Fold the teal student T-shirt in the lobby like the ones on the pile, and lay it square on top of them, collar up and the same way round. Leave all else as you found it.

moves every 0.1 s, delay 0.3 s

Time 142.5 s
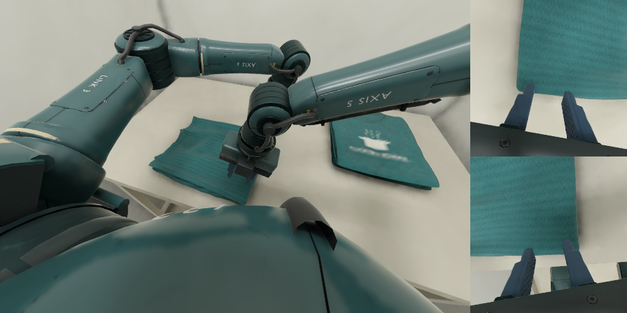C552 R501588304481598507593520470036e580506285 L521589353481598508409479536036e458530333 E520552

hold
hold
hold
R503502499 L502502499
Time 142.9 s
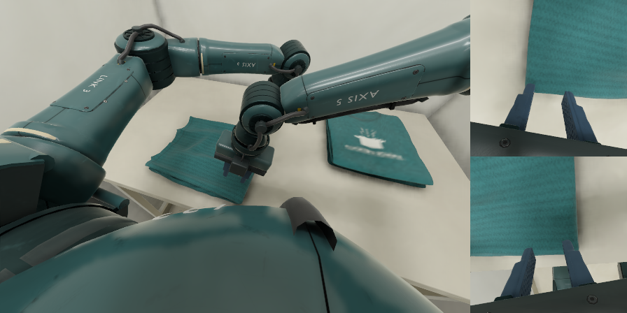C552 R499588304481598506593520470036e578506286 L521589353481598508409479536036e458530333 E520552

R506504497500501500500 L503504497
R509506495 L505507496
R511508494500502500500 L506509495
R511511495 L507511495
R510512495500502501500 L506512495
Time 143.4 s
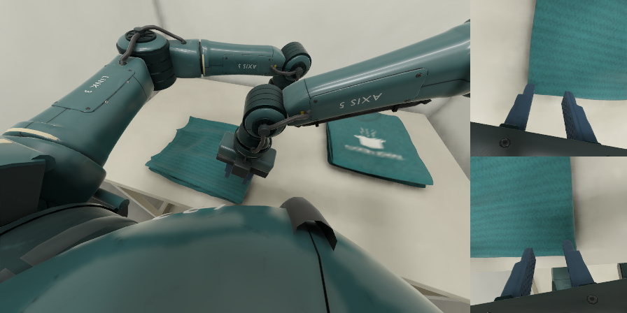C552 R501590303481598506593520470036e580507285 L522591352481598508409479536036e459531333 E520552

R508513496500503501500 L504512496
R505513497 L502513498500499500500
R502513498500501500500 L501513499
R500514499500501500500 L500513500
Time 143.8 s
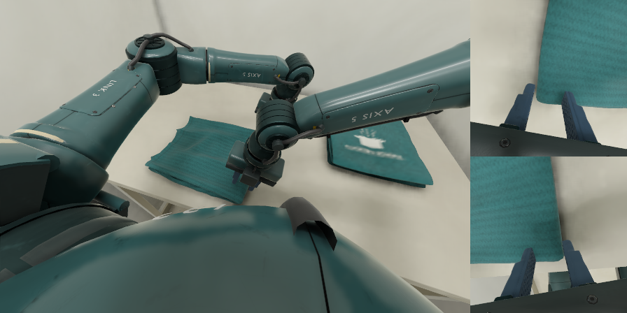C552 R506595301480598507592521466036e583508285 L525596350480598508409479536036e462534333 E520552

R499515500 L499512500
R498513501 L497512501
R497510501 L497509501
R497507502 L498506501
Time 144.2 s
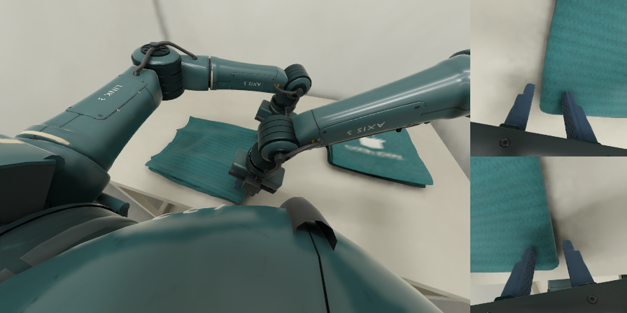C552 R506601301480598507591521465036e582511286 L525602349480598508409479535036e462537333 E520552

R498504501
R500501500
hold
hold
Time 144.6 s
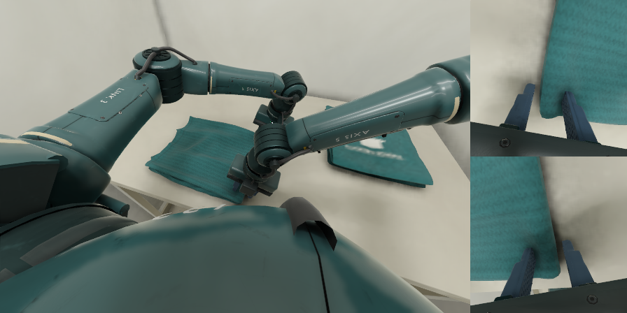C552 R505605301480598508591521465036e580513288 L524604350480598508409479535036e462538333 E520552

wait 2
R500501500 L499502500
R499502500 L499503500
R499503500 L499503500
L500503500
R500502500 L500503501
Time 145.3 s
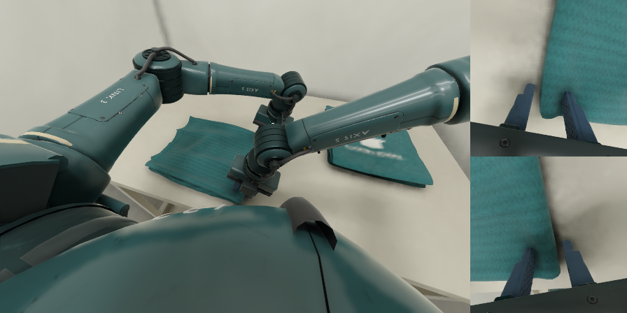C552 R505605301480598508591521465036e581513288 L524605350480598508409479535036e461538333 E520552

R499503501500500500495 L500503501500500500495
L498502500
R498501501500500500494 L497501501500500500490
R497501501
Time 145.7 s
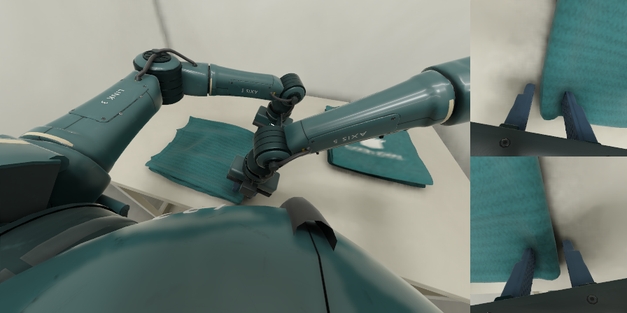C552 R505605301480598508591521465036e580514288 L523606350480598508409479535036e461539333 E520552

R497501501500500500495 L498501501500500499494
R497501501 L497501501
R497501501500500499494 L496501501499500500494
R497501501 L497501502
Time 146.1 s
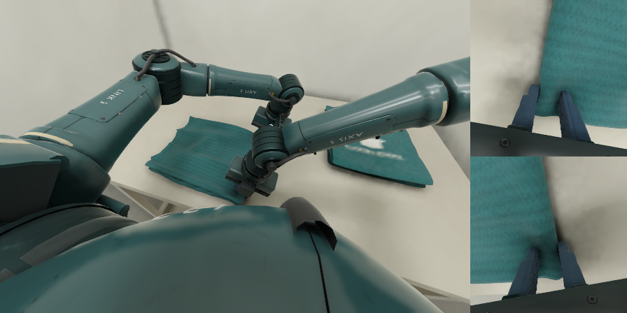C552 R504606302480598508591521465022e579514288 L523606350480598508409479535022e460539333 E520552

R497501502499500500492 L497502502500500500492
R495500502499500500492 L495502502500500500492
R494501502500500500494 L493501503500500500495
R496502502500500500494 L494502502500500500495
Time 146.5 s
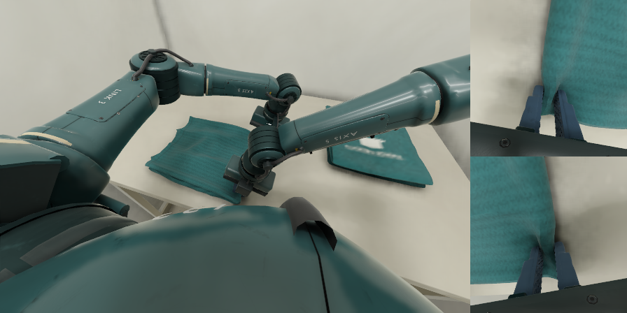C552 R503606302481598508591521465014e578515289 L521606351481598507409479535012e459539333 E520552

R499502501500500500495
hold
hold
hold
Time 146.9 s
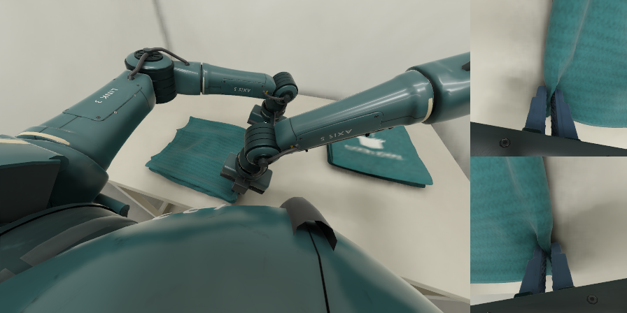C552 R501605303481598508591521465009e577515289 L520606352481598508409480535008e457538334 E520552

hold
R500500499 L499500500
R499497499499500499500 L499497500499500500500
R499492499498500498500 L499492501499500499500
R499487499498500497500 L499487501498500498500
R499484499499500497500 L499483500498500497500
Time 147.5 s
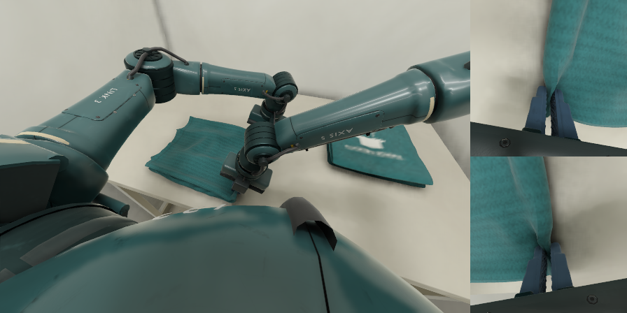C552 R501604303481598507591520465008e577514289 L519605351481598508409480535008e457538333 E520552

R499483500499500496500 L499482500499500497500
R499482501499500497500 L499482500499500498500
R499482501498500497500 L499482501498500498500
R499482501498500497500 L500482501499500497500
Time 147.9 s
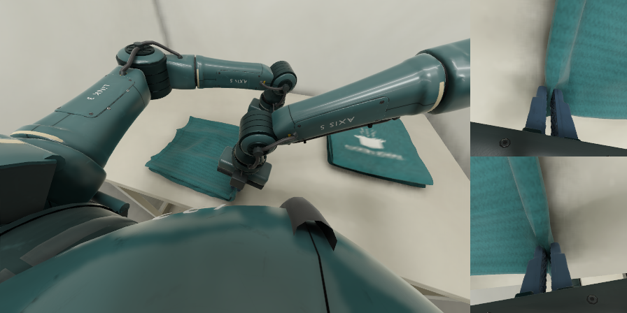C552 R500599303485599506592516464008e576512289 L519599352485599506408484536007e455536334 E520552

R499483500499500497500 L499482501499500497500
R499483500499500497500 L499482500499500497500
R498483500499500497500 L499482500499500497500
R498483500499500497500 L498483500499500497500
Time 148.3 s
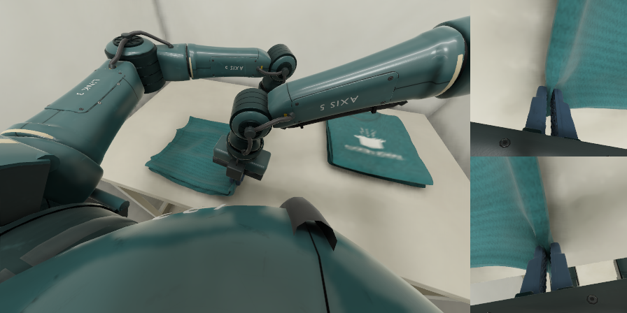C552 R500590303490599503593510464008e574507287 L519590352489599504407489536007e451532334 E520552

R498482501499500497500 L498483501498500497500
R498482501498500497500 L499482501498500497500
R498483501498500497500 L499482501499500497500
R499484501499500497500 L498483500499500497500
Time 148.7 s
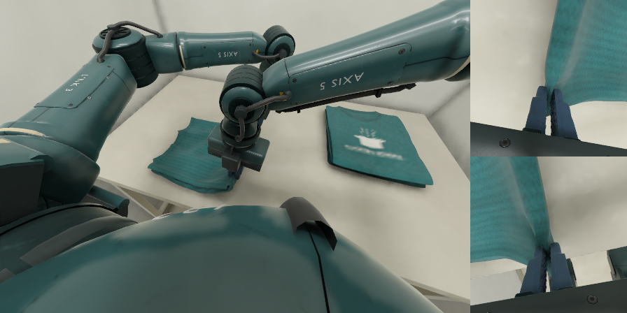C552 R499582303495600502593506464008e572503286 L518583352494600502407494536007e448529334 E520552

R499485500499499497500 L498485500499500498500
R498489500 L499488501
R499493501500500498500 L499492501499500499500
R500496500
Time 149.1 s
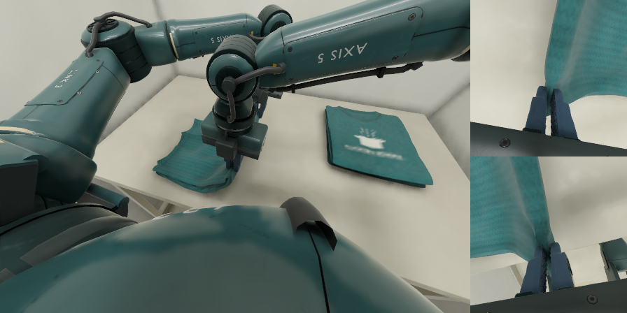C552 R498575303499600500593501464008e570500285 L517575352498600500407498536007e446527333 E520552

L500499500
hold
R500500500
hold
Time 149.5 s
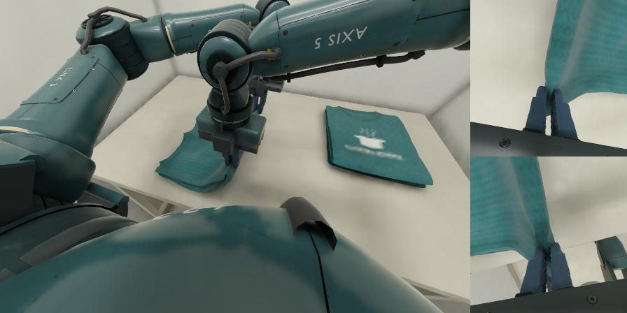C552 R498573304501600500593499464008e569499285 L517573353499600499407499536007e445526333 E520552

hold
R500496500 L500496500
R500491500 L500491500
R500484500 L499484500
R500479501 L499478500
R499474501 L500474500501500499500
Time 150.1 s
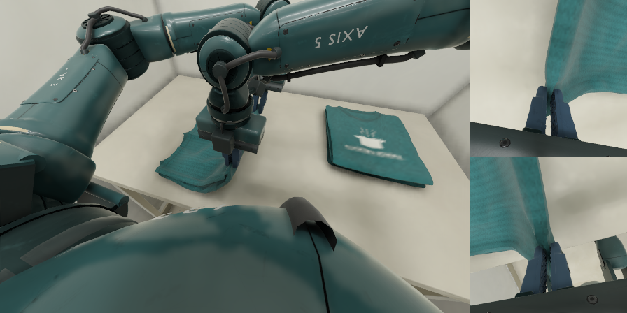C552 R498572304500600500593500464008e569499284 L517572352499600499407499536007e446525333 E520552

R500473500 L500473500
R500473500 L499473501
R500474501 L499473500
R499473501 L499473500e503480495
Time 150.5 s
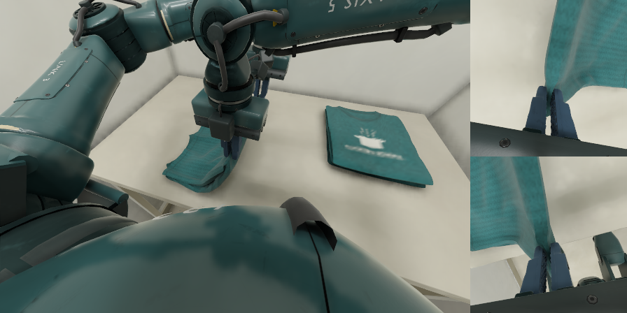C552 R498562304500600500593500464008e569495282 L517562353500600500407500536007e446520332 E520552

R499473501 L499473500e502475493
R500473500 L499473500e503475492
R500473501 L500473501e504478492
R500474501500500501500 L499473501e504481492
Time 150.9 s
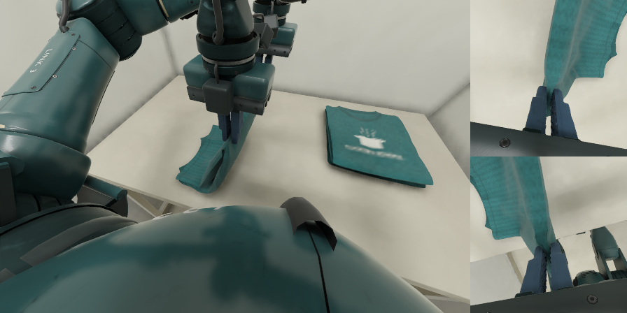C552 R498550304500600500593500464008e569491280 L516550353500600500407500536007e447512330 E520552

R499474501 L499473500e504481492
R500474500 L499475500e504480491
R499476500 L500477500e504480490
R499483500 L500482500e503485491
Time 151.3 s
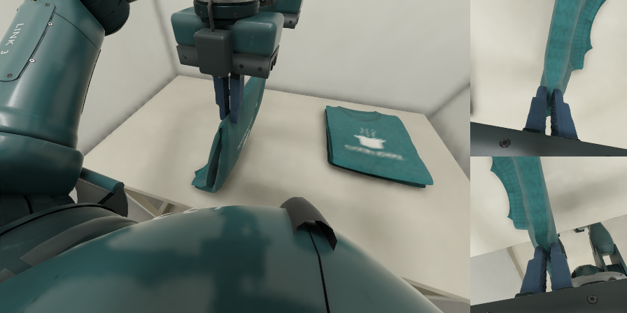C552 R498538305499600500593500464008e568487277 L516538353500600500407500536007e449503327 E520552

R500489501 L500488500e502490493
R500494501 L499494501
R500498500
hold
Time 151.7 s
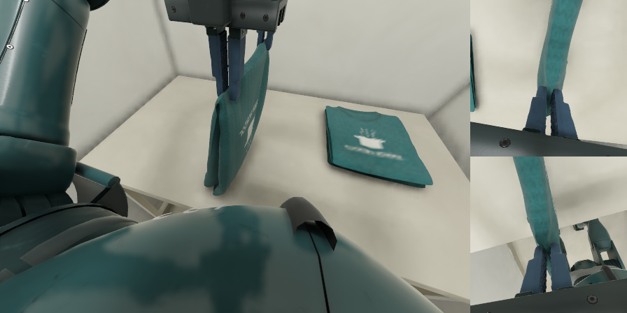C552 R497530305499600500593501464008e567485276 L516530353500600500407500536007e450497324 E520552

hold
hold
hold
R500499500 L500499500
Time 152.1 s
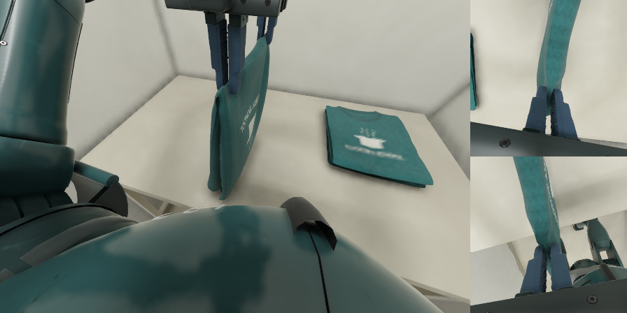C552 R497529305499600500593500464008e566485275 L516529353500600500407500536007e451496323 E520552

R500494500e499493499 L500494500e499494500
R500487500e499485499 L500487500e499486500
R499480499e499479499 L500479499e499480500
R500475499e499478499 L500475499e501477499
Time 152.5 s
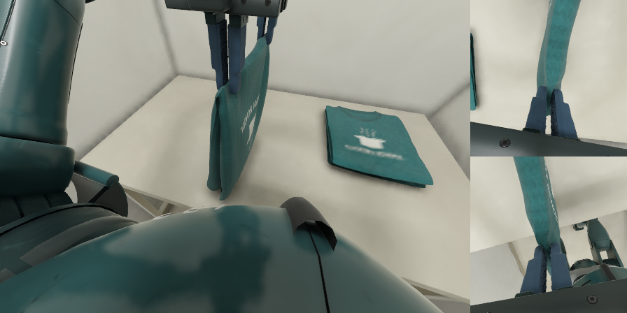C552 R498529305499600500593500464008e566485275 L516529353500600500407500536007e451496323 E520552

R500473500e499478499 L500474500e502477498
R500477500e499479500 L501477500e501479499
R500480500e500479500 L501479500e500480500
R500480500e500479500 L500480500e499480500
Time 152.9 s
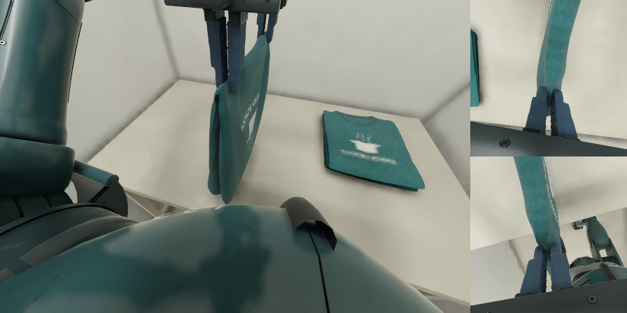C552 R497527305499600500593501464008e566483274 L516527353500600500407500536007e451494322 E520552

R500479500e500479500 L500480500e499479500
R500480500e500479500 L500480500e499479500
R500484500e501481501 L500483500e498481501
R500491500e501486501 L500490500e497487502
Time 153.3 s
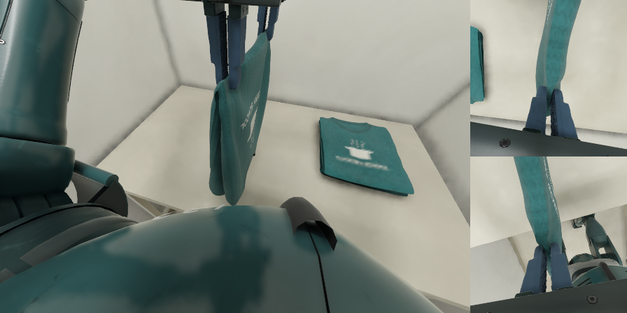C552 R497527305499600500593501464008e566483274 L516527353500600500407500536007e451494322 E520552

R500497500e501494501
hold
hold
L500499500
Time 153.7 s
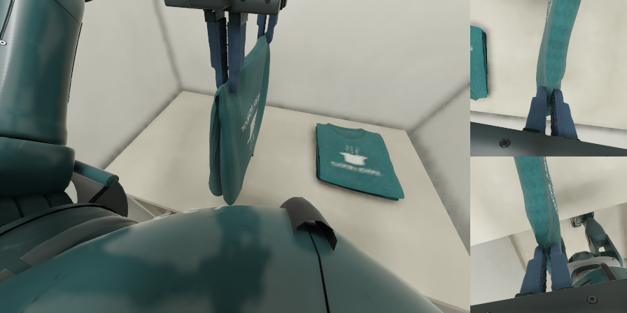C552 R497529305499600500593500464008e566484275 L516529353500600500407500536007e451496323 E520552

hold
hold
hold
hold
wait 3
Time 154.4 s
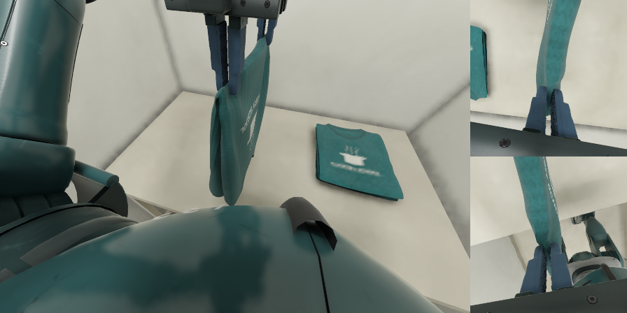C552 R497529305499600500593501464008e566484275 L516529353500600500407500536007e451496323 E520552

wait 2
R503499499500499500500 L500499501500498499500
R507499499500496499500 L500499501500496499500
R513498499500493499500 L501499502500493499500
R517498498500491498500 L501499504500491499500
R520498498499489498500 L501498504500489498500
R522498499499488498500 L501498504500488498500
R522498500500488498500 L501498504499488498500
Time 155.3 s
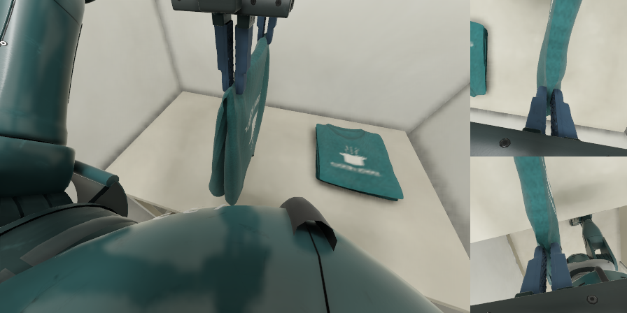C552 R500529304500600500595500470008e569485275 L516529354501600500405501530007e451496323 E520552

R523499501500489498500 L502499503499489498500
R522499502500489498500 L502499503500489498500
R522498502500488497500 L501499503500488498500
R522498502500488497500e513499493 L501498502500488498500
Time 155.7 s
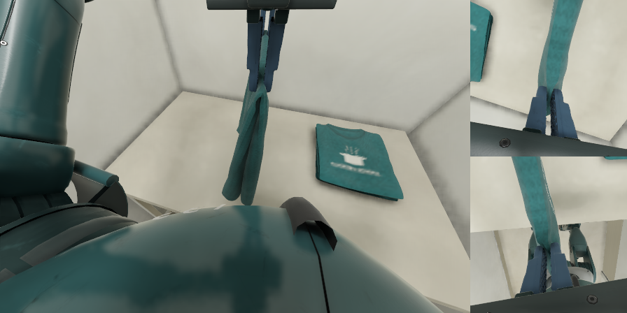C552 R511528304503600500599497488007e578487274 L516528356504600500401504511007e451496323 E520552

R522499503500488498500e513495489 L501499502500488498500
R522499503500488498500e513498491 L501499502501488498500
R523499504500488497500e513502494 L501499502501488498500
R523500505500488497500e512500492 L502499501500488497500
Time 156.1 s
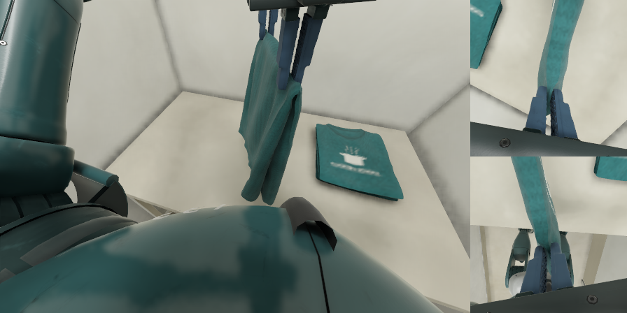C552 R520527305507600501600493506007e584487271 L517527357507600500400507494007e450495323 E520552

R522500505500488498500e511497489 L502500501500489497500
R521499505501488498500e511498491 L502500500501489498500
R522499507501488497500e511498491 L502499500501488498500
R522499508501489497500e510497490 L503499500501488498500
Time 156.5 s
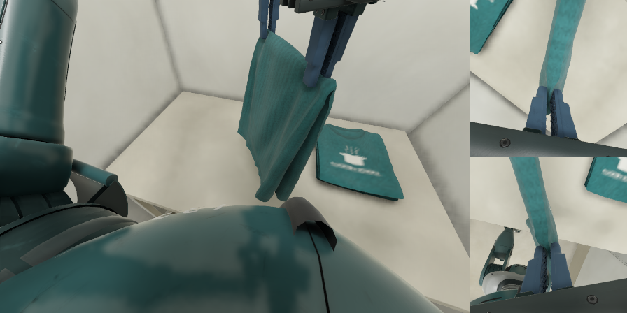C552 R529527307510600502597490522007e588487269 L518527357510599502403510478007e449495322 E520552

R522500508501489497500e510500491 L503500500501488497500
R522500508501488497500e511504494 L503500500501489497500
R522500509501488497500e512506496 L503500500501489497500
R521499510501489498500e512506496 L504500500502488497500
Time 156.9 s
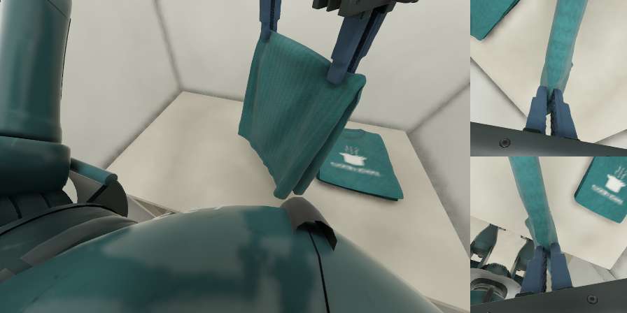C552 R540527310513599506591486540007e594486263 L519527357513599506410514460007e447494322 E520552

R521499510502489498500 L504500499502488498500
R521500511502488497500 L504499498502488498500
R521500511502488497500 L505500498502489497500
R520500512502488497500 L505500499502489497500
